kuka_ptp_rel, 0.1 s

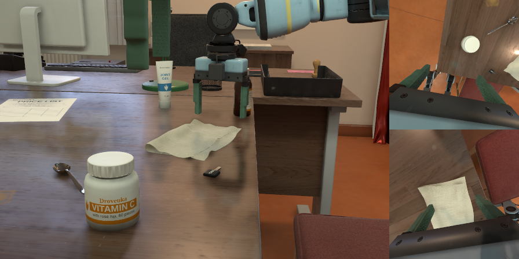R joints 126 87 -101 89 90 -82 107, 433 -601 52, 0 0 -100, -97 25 0, 98. L joints 138 0 -85 79 -77 98 -100, 481 -73 236, 0 0 -100, 0 -100 0, 110. Torso joints 304. Camera 378 409 283, 11 -96 -26, -99 -11 1

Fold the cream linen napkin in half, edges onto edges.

R: PTP_REL {A1 0.07, A2 0.11, A3 0.22, A4 0.32, A5 -0.02, A6 -0.30, A7 0.22}
L: PTP_REL {A1 -0.01, A2 -0.06, A3 -0.01, A4 -0.09, A5 -0.01, A6 0.01, A7 -0.04}
